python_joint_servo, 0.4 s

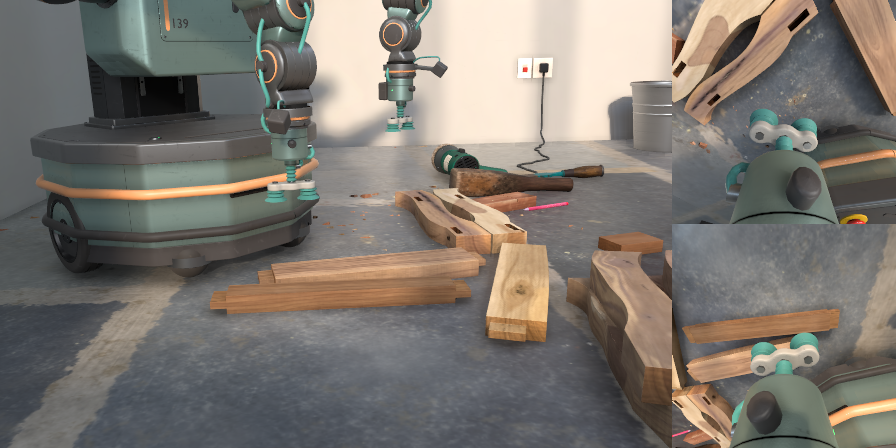R joints 108 9 43 106 43 -6 -144, 470 -104 182, 0 0 -100, -56 -83 0, 40. L joints 134 13 -10 141 2 8 -17, 326 323 233, 0 0 -100, 0 -100 0, 40. Torso joints 41. Camera 1143 -680 378, -69 68 -26, 71 71 -3
right.servo_j([1.891, 0.160, 0.747, 1.856, 0.753, -0.108, -2.512])
right.gripper.move(0.040)
left.servo_j([2.334, 0.234, -0.179, 2.456, 0.029, 0.147, -0.289])
left.gripper.move(0.040)
torso.move(0.041)

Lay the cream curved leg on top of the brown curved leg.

right.servo_j([1.986, 0.336, 0.660, 1.937, 0.737, -0.127, -2.651])
left.servo_j([2.331, 0.235, -0.179, 2.454, 0.029, 0.148, -0.288])
